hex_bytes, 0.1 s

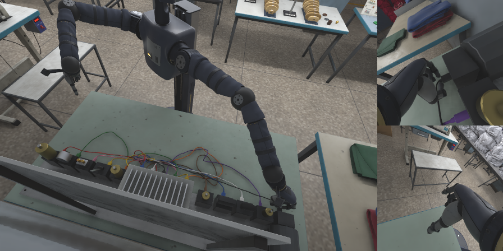R -595 720 735, -13 99 -9, -58 0 81, 72, tips 15 -13 123, 15 105 124, 6 44 74, -10 40 66, -21 39 59. L 446 840 155, -6 97 -25, -97 0 23, 6, tips 18 -31 106, 18 -63 108, 6 -43 74, -10 -41 64, -22 -40 58. Base. Camera 862, 4 82 57, 100 -5 0

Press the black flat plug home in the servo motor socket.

80080080080080080041580080080080080080080080080080080080080080080081E7FC7D4800800800EE980080080080080080080080080080080D801800800800800800800
